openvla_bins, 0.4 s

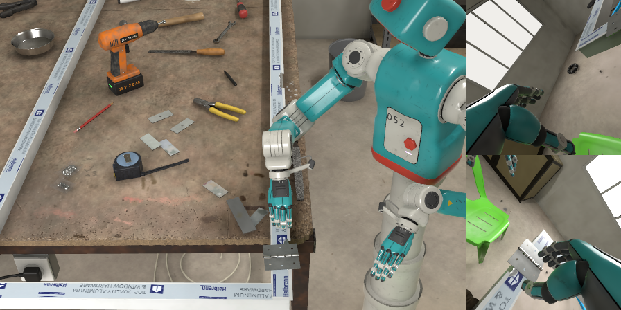R 117 135 1371, 11 77 63, -4 64 -77, 34, tips 10 9 82, 14 53 83, 2 53 82, -8 53 80, -18 55 73. L 307 230 1300, -21 89 41, 57 -23 79, 63, tips 10 8 81, 14 -69 82, 3 -70 83, -8 -70 80, -19 -69 68. Camera 1970, -4 -78 -63

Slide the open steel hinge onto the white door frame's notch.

139 102 125 128 128 128 137 128 128 128 128 128 128 128 128 128 128 128 128 128 128 128 128 128 128 128 128 128 255 128 128 128 128 128 128 128 128 128 128 128 128 128 128 128
